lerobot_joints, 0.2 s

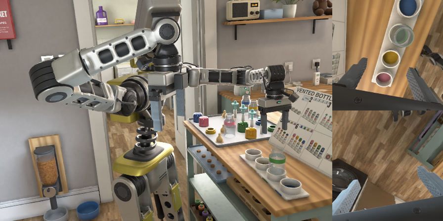R joints -3 112 34 113 -57 108 -145, 304 -353 367, 0 0 -100, 0 100 0, 110. L joints 81 37 -72 97 -97 101 12, 471 155 184, 4 -2 -100, -72 -70 -1, 76. Torso joints 486. Base. Camera 647 -977 598, -47 83 -28, 88 48 -6
{"right_j1.pos": -3.0, "right_j2.pos": 111.5, "right_j3.pos": 34.3, "right_j4.pos": 112.6, "right_j5.pos": -56.7, "right_j6.pos": 107.7, "right_j7.pos": -145.0, "right_grip.pos": 100, "left_j1.pos": 81.4, "left_j2.pos": 37.3, "left_j3.pos": -72.2, "left_j4.pos": 96.9, "left_j5.pos": -96.7, "left_j6.pos": 100.9, "left_j7.pos": 12.0, "left_grip.pos": 69, "t1.pos": 485.7, "forward.pos": 0.0, "left.pos": 0.0, "turn_left.pos": 0.0}

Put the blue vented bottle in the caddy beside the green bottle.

{"right_j1.pos": -3.0, "right_j2.pos": 111.4, "right_j3.pos": 34.2, "right_j4.pos": 112.8, "right_j5.pos": -56.9, "right_j6.pos": 107.6, "right_j7.pos": -144.9, "right_grip.pos": 100, "left_j1.pos": 79.0, "left_j2.pos": 47.5, "left_j3.pos": -68.7, "left_j4.pos": 105.0, "left_j5.pos": -96.2, "left_j6.pos": 100.6, "left_j7.pos": 17.4, "left_grip.pos": 71, "t1.pos": 487.0, "forward.pos": -0.1, "left.pos": 0.0, "turn_left.pos": 0.0}
